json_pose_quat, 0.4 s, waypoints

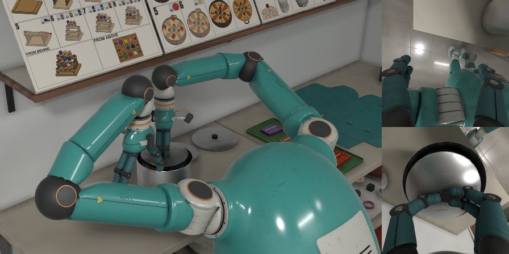R 436 26 190, -5 6 -100, -70 71 8, 12, tips 0 -16 129, 12 14 131, -12 12 131. L 245 264 296, 0 0 -100, 17 -99 0, 126, tips 0 75 145, 12 -74 147, -12 -74 147. Base. Camera -752 1033 1110, 64 -60 -47, -68 -73 1
{"right": {"position": [0.436, 0.026, 0.190], "rotation": [0.012, 0.382, -0.923, -0.036], "gripper": 0.012, "thumb": [0.000, -0.016, 0.129], "index": [0.012, 0.014, 0.131], "middle": [-0.012, 0.012, 0.131]}, "left": {"position": [0.245, 0.264, 0.296], "rotation": [0.000, -0.996, -0.084, -0.001], "gripper": 0.126, "thumb": [0.000, 0.075, 0.145], "index": [0.012, -0.074, 0.147], "middle": [-0.012, -0.074, 0.147]}, "base": [0.000, 0.000, 0.000]}

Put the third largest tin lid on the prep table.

{"right": {"position": [0.437, -0.029, 0.220], "gripper": 0.000, "thumb": [0.000, 0.000, 0.119], "index": [0.012, -0.002, 0.122], "middle": [-0.012, -0.002, 0.122]}}
